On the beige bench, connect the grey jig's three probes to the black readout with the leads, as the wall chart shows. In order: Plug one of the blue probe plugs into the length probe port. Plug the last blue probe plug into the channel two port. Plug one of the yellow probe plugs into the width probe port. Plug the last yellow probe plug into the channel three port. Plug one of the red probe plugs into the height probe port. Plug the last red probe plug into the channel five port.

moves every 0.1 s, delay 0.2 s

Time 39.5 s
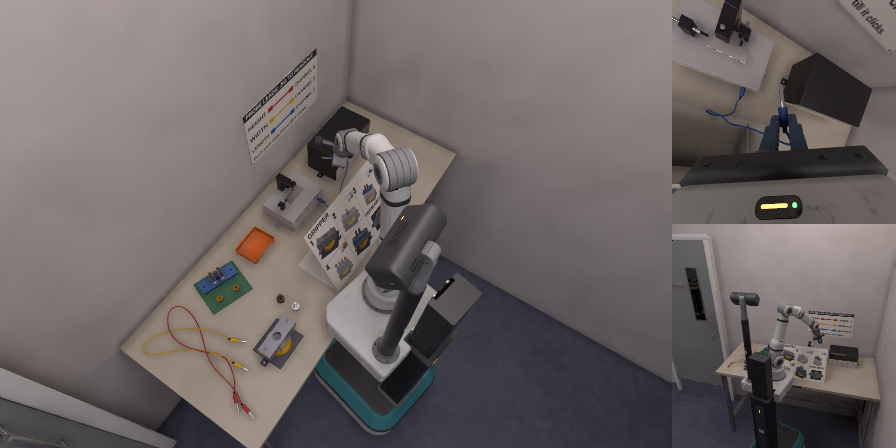C558 R511831530484589542515460591013e545724434

R548525545492519506500
R540535536491516507500
R529545526491512508500
R515554515492507507500
R505559507493503506500
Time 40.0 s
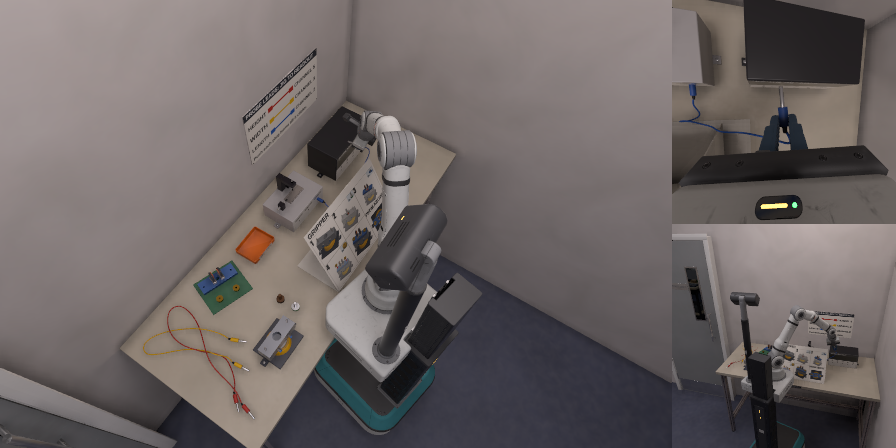C558 R534842553488593534547475584013e549734458

R498559502495501504500
R496556500496500503500
R496550500
R496545502500500501500
R496535502501500501500
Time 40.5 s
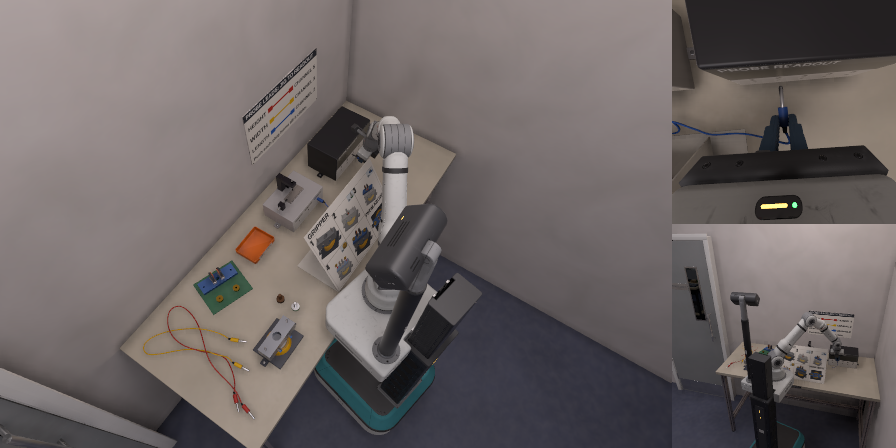C558 R537874557482595523554490583013e551752480

R497524501
R498511500
hold
R500500500
hold
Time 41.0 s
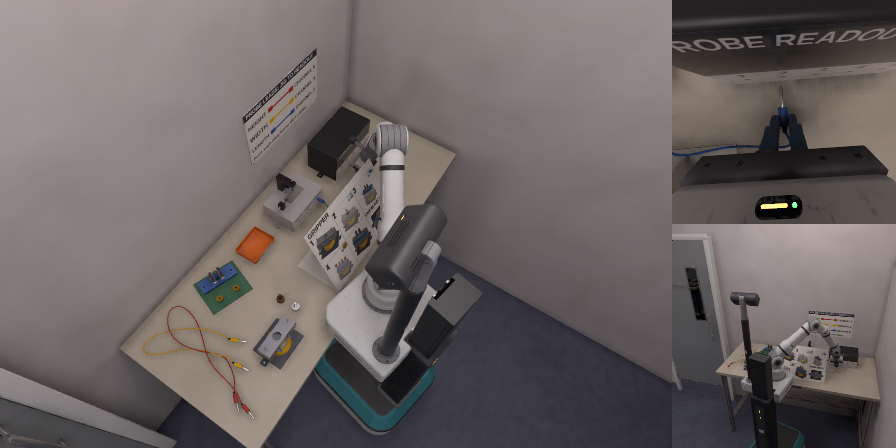C558 R536887558481595524555490583013e550758486

hold
R498499503
R496498507500501500500
R494498508
R492499506
R490500506
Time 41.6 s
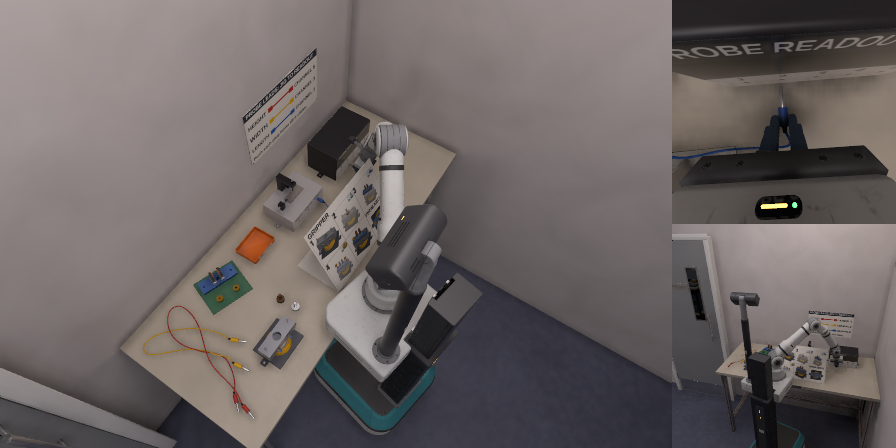C558 R535887560481595524555490583013e550759486

R489500507
R488499508
R488499508
R488499509
R487499509
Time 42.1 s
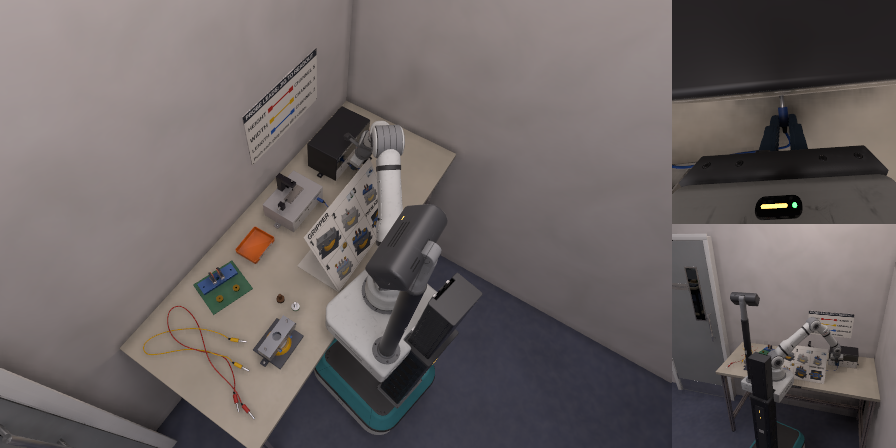C558 R530887563481595524555490583013e547761487

R489499508
R492499505
hold
R495499503
R498499502
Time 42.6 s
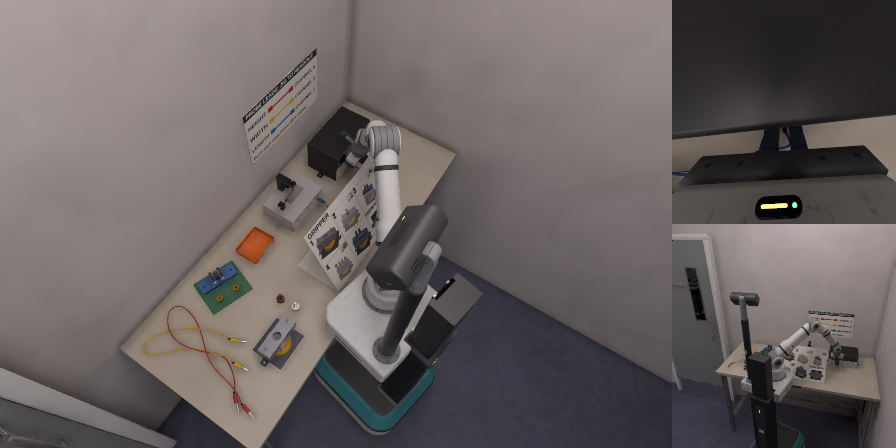C558 R527887565482596523555490583013e545762488

R500499500
R501499500
R502499499
hold
hold
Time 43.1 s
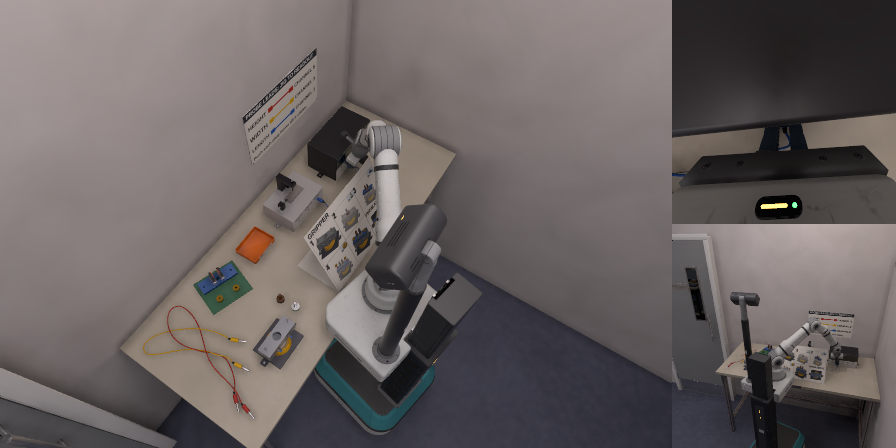C558 R527887565481595524555490583013e545762488

R502499500500500500515
R501499500500500500508
hold
hold
hold
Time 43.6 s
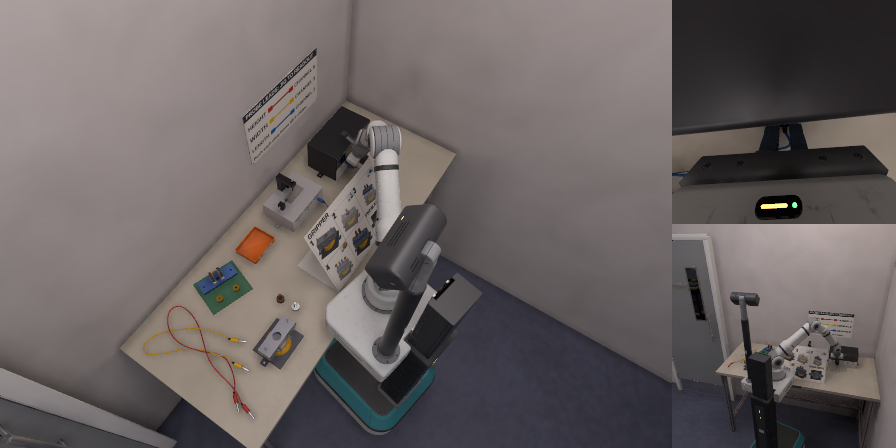C558 R527887565481595524555490583017e546762488

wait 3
R502492498
R504482495500500500505
R507466492
R509453491
R510443491502499499500
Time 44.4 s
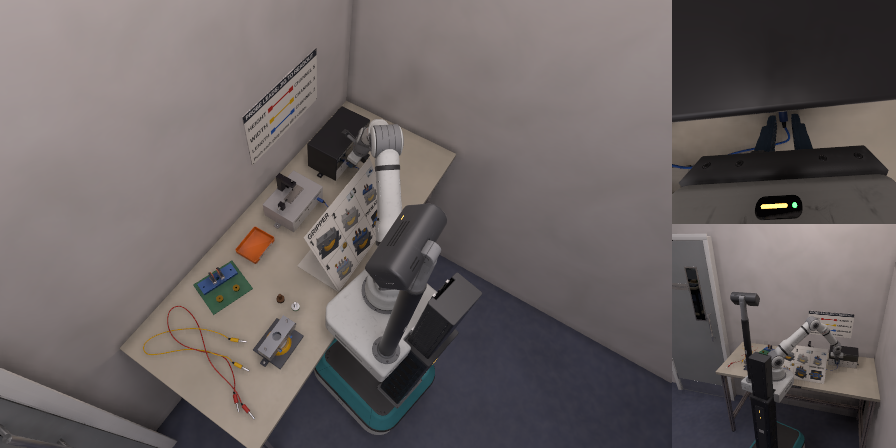C558 R529882563481595524555490583021e546759486

R510439492504499498500
R509436490506498496500
R506438488507496494500
R495452477506490494500
R483470466503484494500
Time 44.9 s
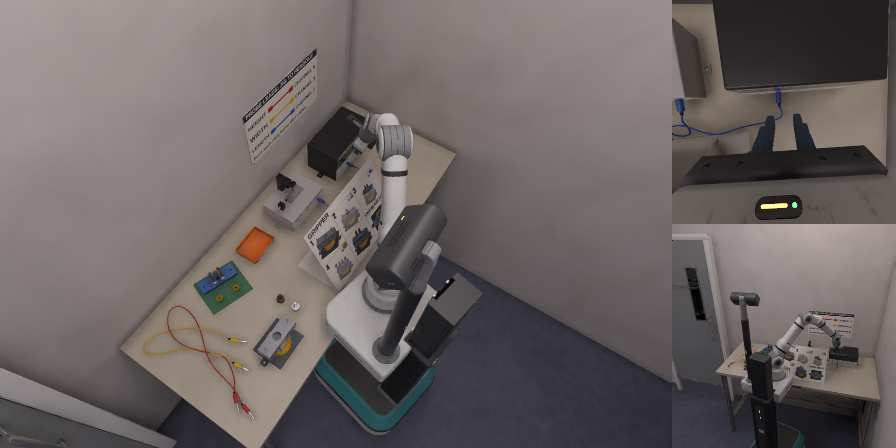C558 R534852559484594530553483583026e549742470

R471488454500476494500
R464498446498471494500
R459502441498469494500
R456501440498469493500
R457502442499470493500
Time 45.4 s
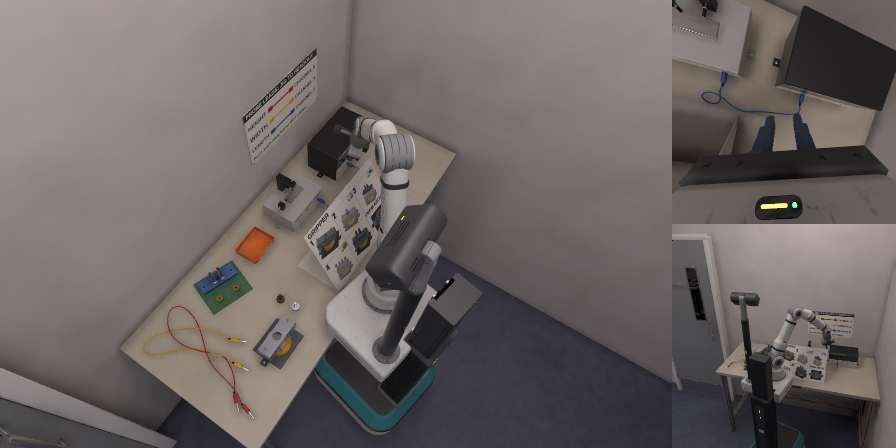C558 R522842538483595527517476595026e547730451

R459504445499470494500
R462504448500471495500
R462503448500471495500
R461503448501471495500
R460503448501471495500
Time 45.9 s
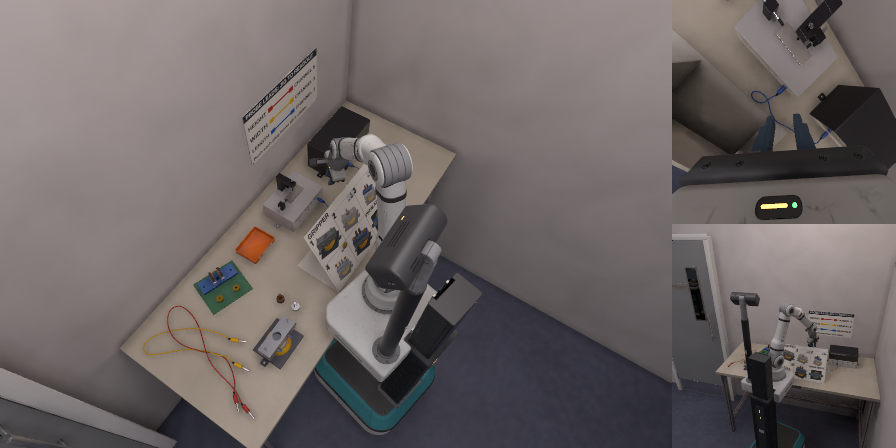C558 R502843509482597518465476591026e542725436

R460504449501472496500
R460504448501472496500
R459504447500471496500
R459504446500470497500
R461505447499470497500
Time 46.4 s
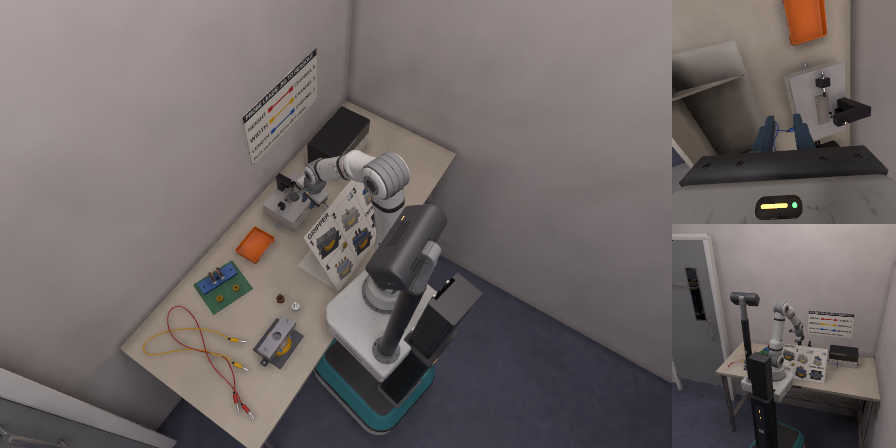C558 R483845482483598512424479561026e538723426

R463506447499471497500
R465507448499472497500
R465508447499472498500
R465510445499471498500
R465512442498470498500
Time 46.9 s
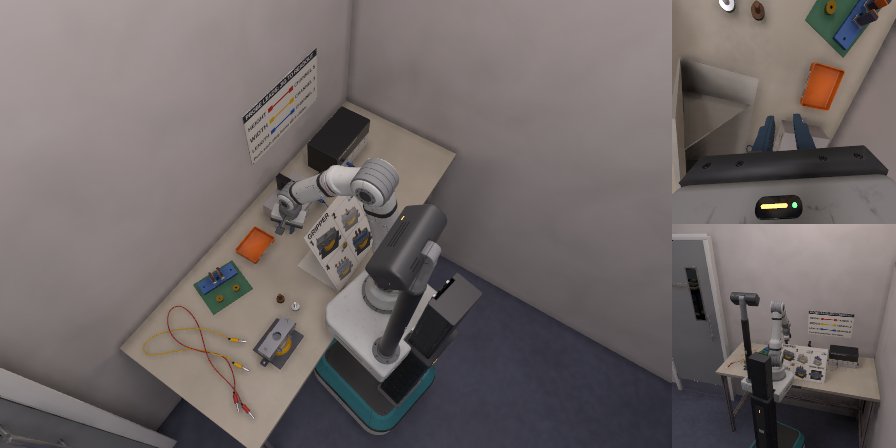C558 R465848454486599504402485516026e531723420

R466513438498469498500
R468513436498468498500
R469512435499468498500
R467512436499469498500
R465512438499469498500
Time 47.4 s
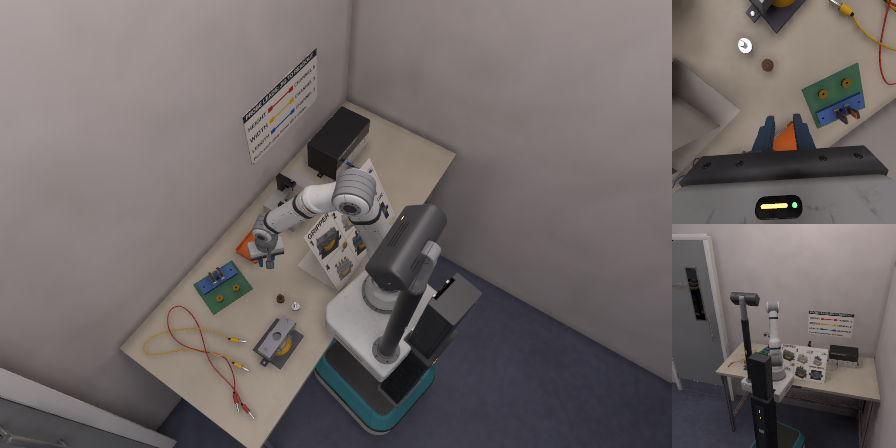C558 R449854424491599496408490463026e519726415

R465515439499468497500
R466520442500468497500
R468526447500469497500
R472532454501471497500
R476536460501473498500
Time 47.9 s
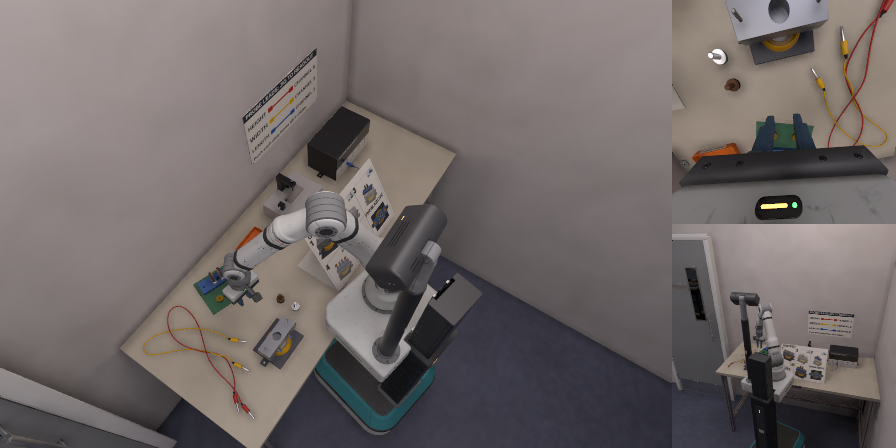C558 R434861393499600494440494420026e501735403

R480538466501476498500
R483537472501479499500
R488529480501485499500
R492518487501490500500
R496508493500495500500
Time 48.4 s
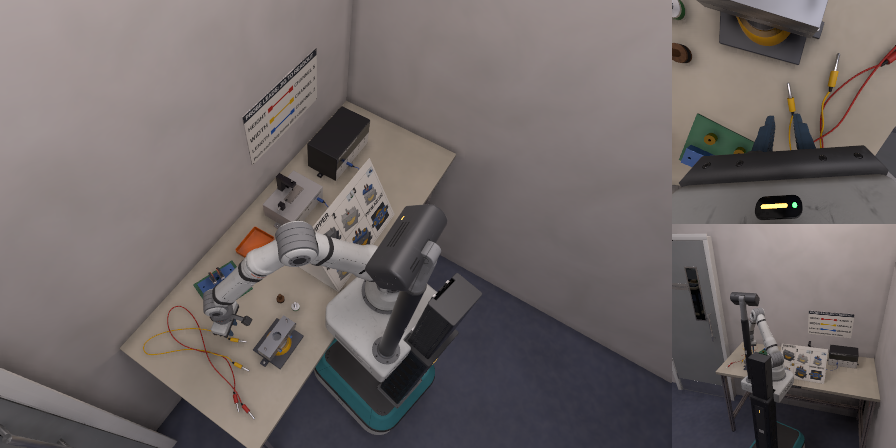C558 R423880374506600498481499402026e482753390

hold
hold
hold
hold
R501508500500501500500
R502517500
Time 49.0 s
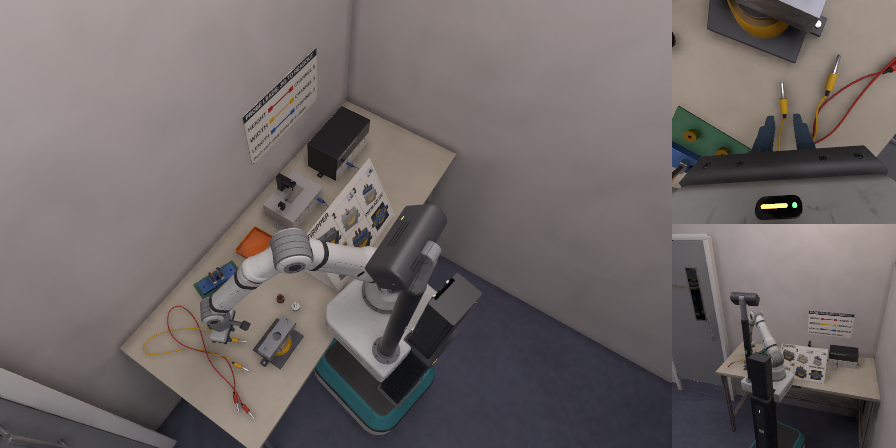C558 R422882373506600498485499401026e480755388

R503525500500501500500
R502527499
R502525500
R500519500
R500510500
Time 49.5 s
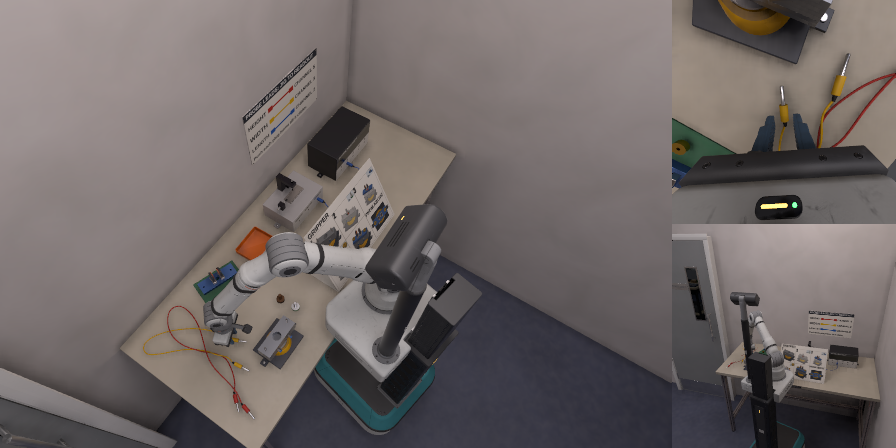C558 R423891373506600498484499401026e477759387

hold
hold
R500499500500500500474
hold
R500500500
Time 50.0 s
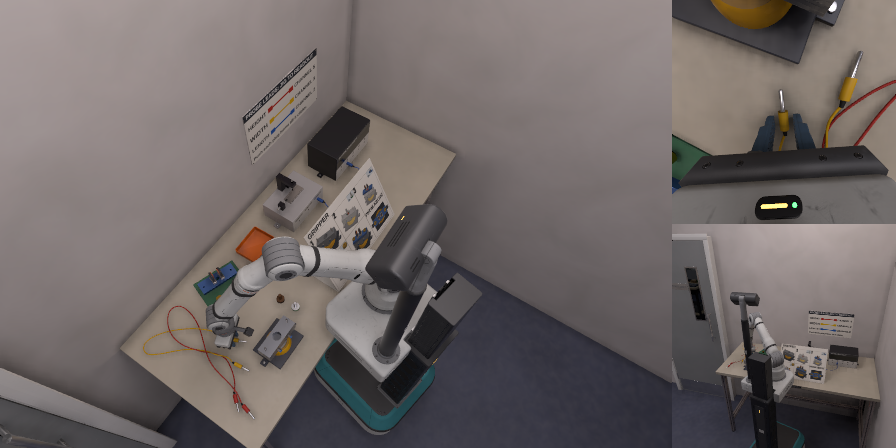C558 R423896373506600498484499401026e474763387

hold
hold
hold
R500499500
R501494500
R501486500
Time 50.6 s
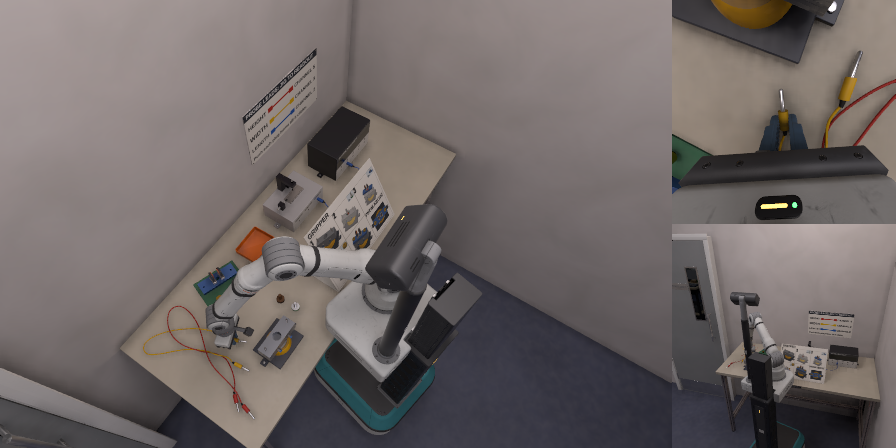C558 R423896373506600498484499401013e474763387

R501474500
R499466499
R499469499
R500479499
R500490500
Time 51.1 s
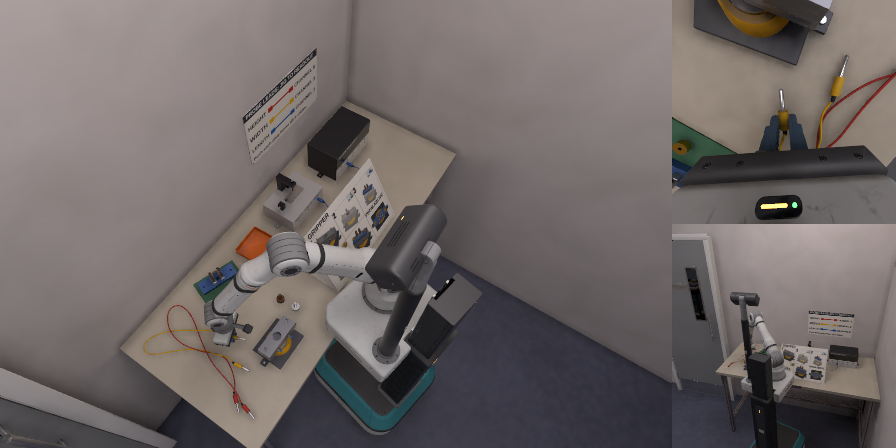C558 R423887373506600498484499401013e479757388

R500496500
hold
hold
R498493499498503501500
R494484498497507502500
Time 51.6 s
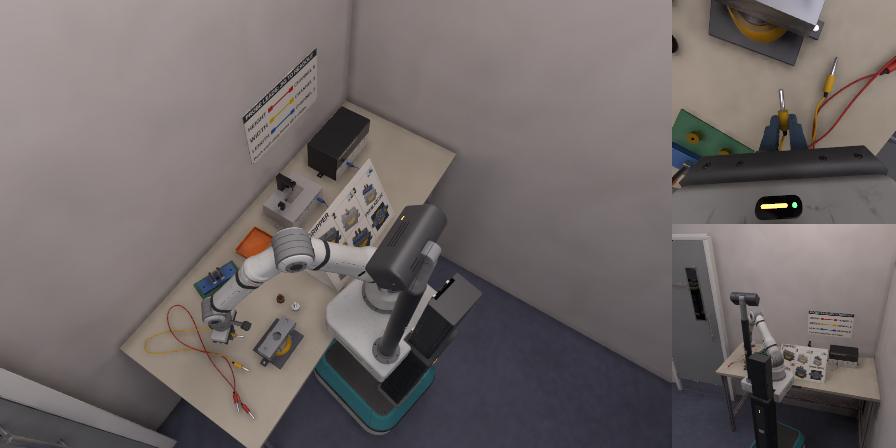C558 R423881372506600498484499401013e481754388

R488469496494513504500
R483456494491518506500
R478442493488524509500
R475435493487528511500
R471432492488530513500
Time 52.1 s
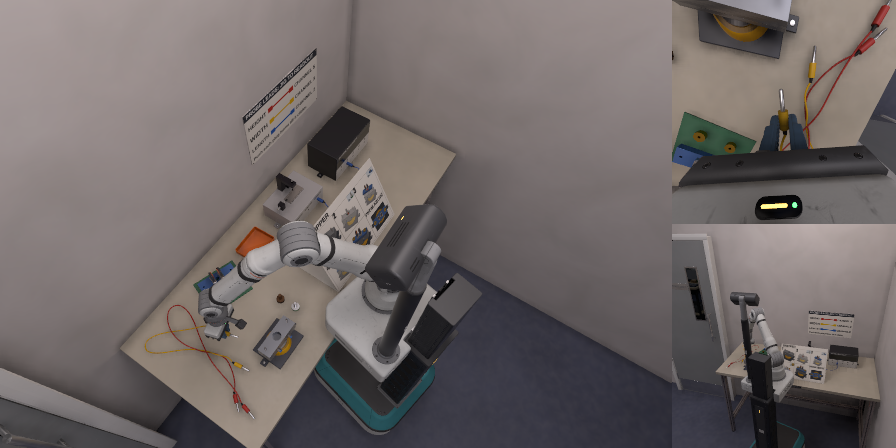C558 R419870371500599490468490406013e486748391

R470433492489531514500
R471431493491531514500
R473429495492531512500
R477428496492529508500
R482429496491527503500
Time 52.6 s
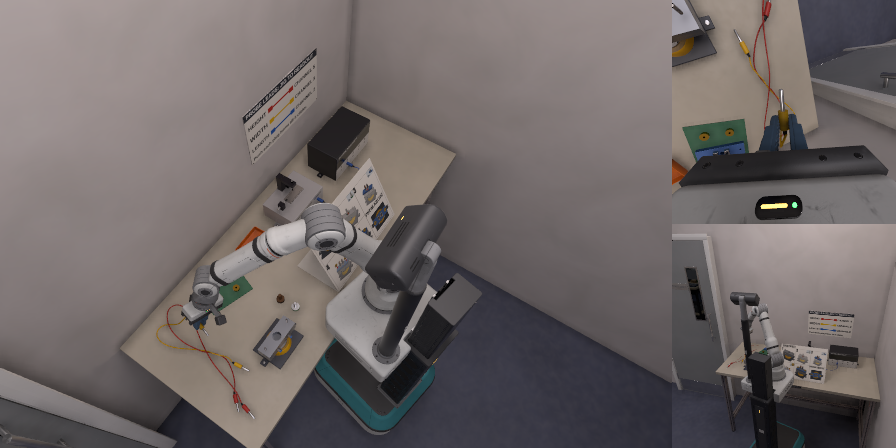C558 R405836366469592478432462438013e502735396

R487427497489525498500
R492425497486523494500
R496424497482521491500
R498425495479520490500
R499425495477520492500
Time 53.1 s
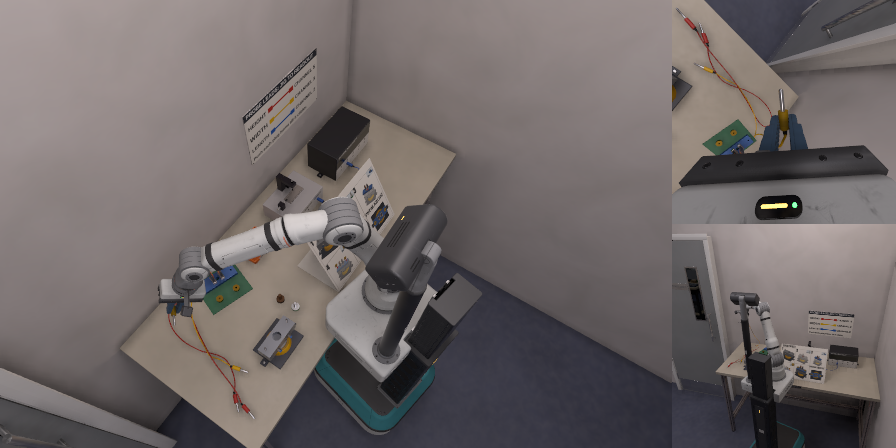C558 R396799365457588480413453483013e511730397

R499426495476521494500
R497426497475522497500
R493426498475522500500
R491425499475523503500
R492424499475524505500
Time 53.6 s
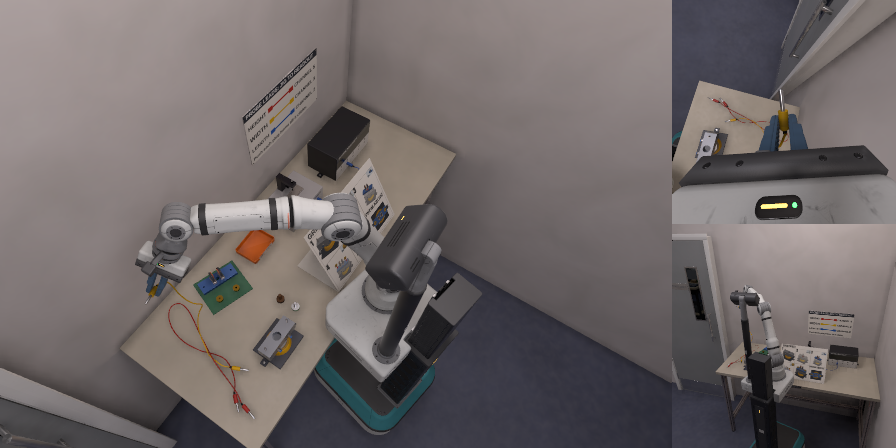C558 R395757362456580460412470537013e510730400

R493422499476525508500
R493420499477526511500
R492420500478527514500
R492422502479527516500
R493431502483524516500
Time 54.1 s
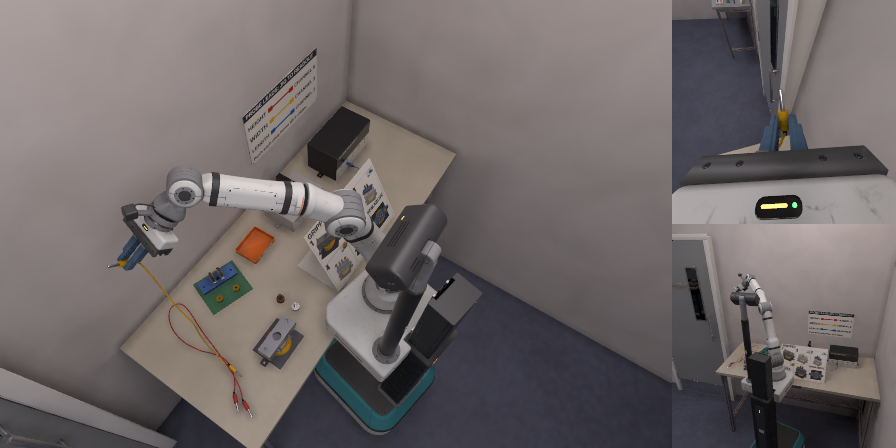C558 R391721362432558455436485576013e513729401

R496443502487520514500
R497461501492515510500
R498476501495509507500
R498489501498505504500
hold
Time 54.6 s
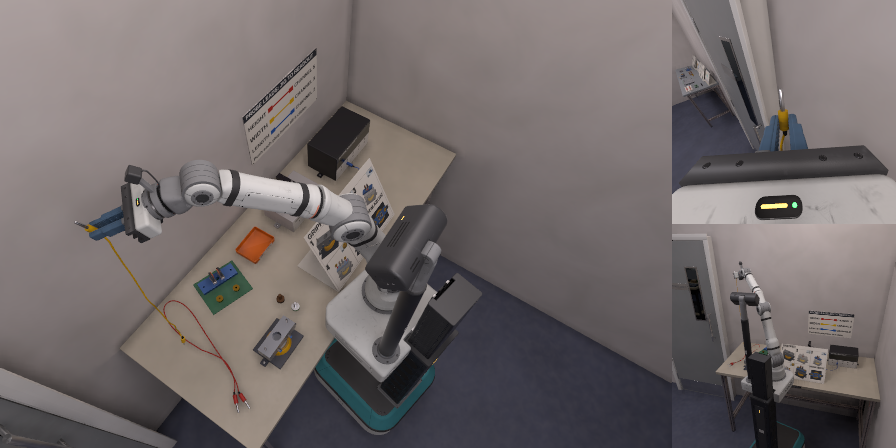C558 R389689363408529474472499596013e515728397

hold
hold
R500500500
hold
hold
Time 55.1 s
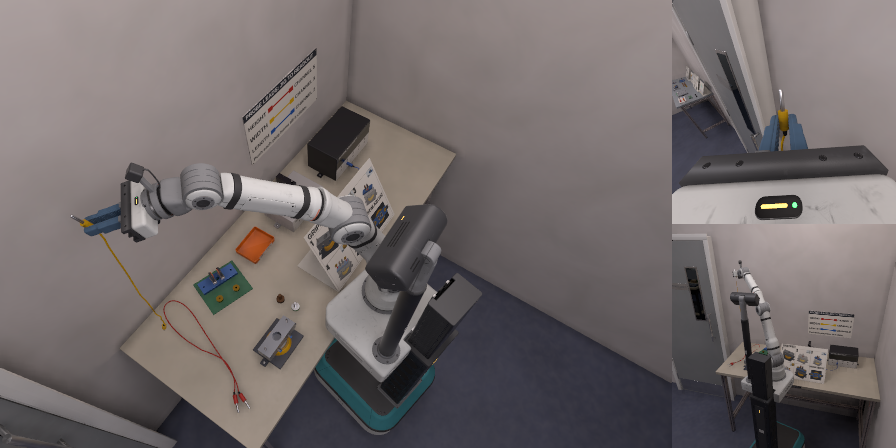C558 R388686363406525477476500597013e515728396

hold
hold
hold
hold
hold
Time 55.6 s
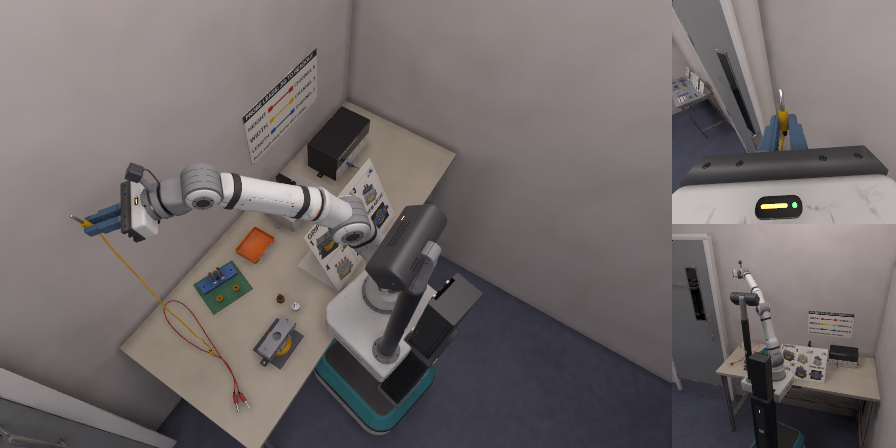C558 R388687363406525477476500597013e515728396

hold
hold
hold
hold
hold
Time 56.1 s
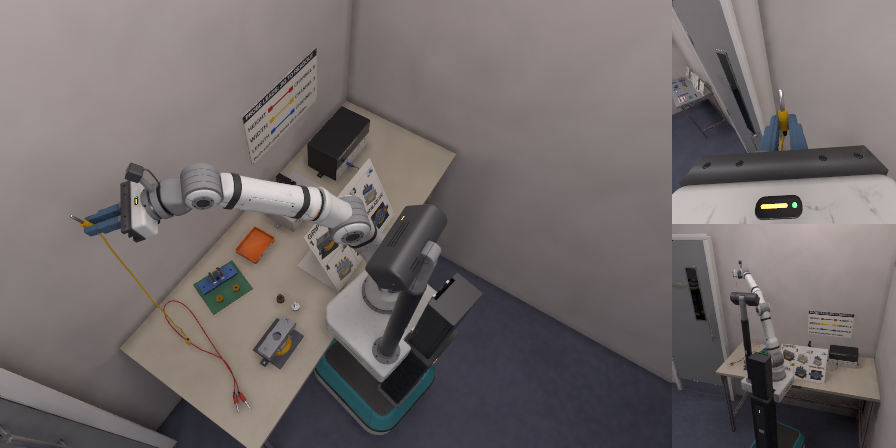C558 R388687363406525477476500597013e515728396

hold
hold
hold
hold
hold
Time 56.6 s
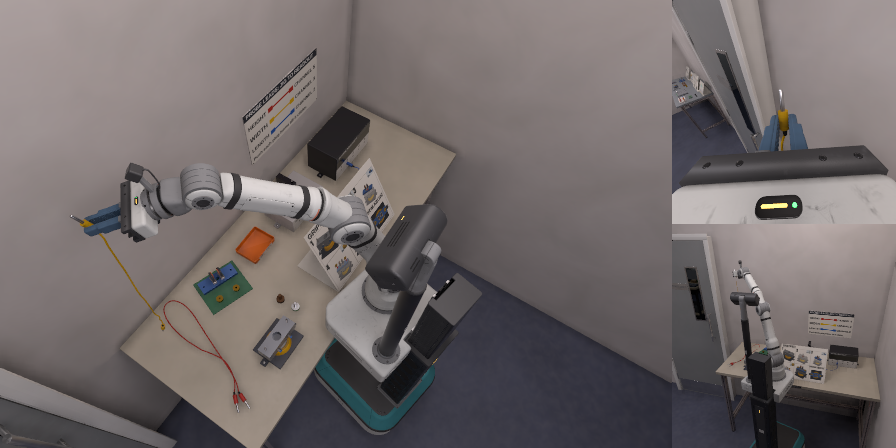C558 R388687363406525477476500597013e515728396

hold
hold
hold
hold
hold
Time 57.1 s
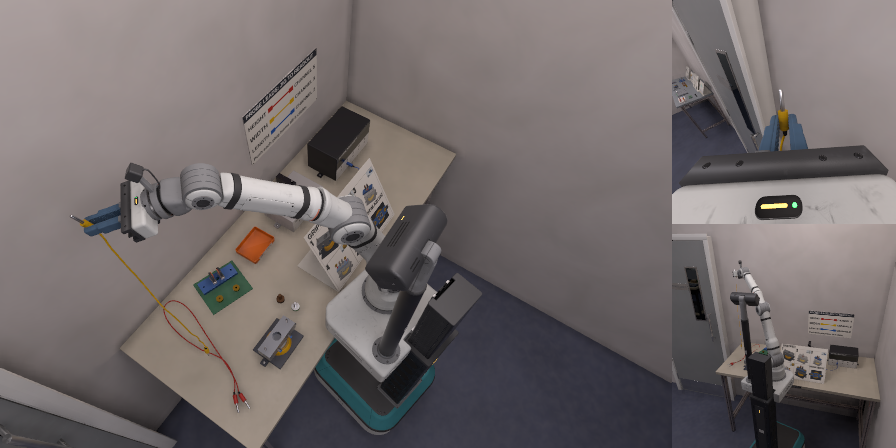C558 R388687363406525477476500597013e515728396

hold
hold
hold
hold
hold
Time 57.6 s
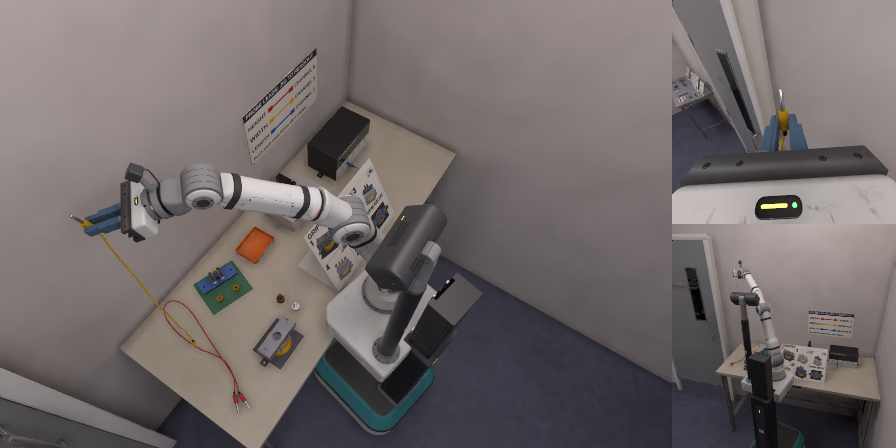C558 R388687363406525477476500597013e515728396

hold
hold
hold
hold
hold
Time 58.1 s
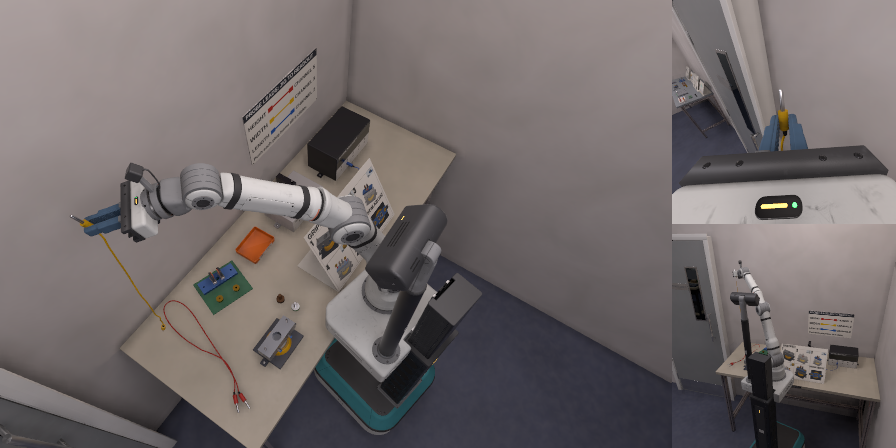C558 R388687363406525477476500597013e515728396

hold
hold
hold
hold
hold
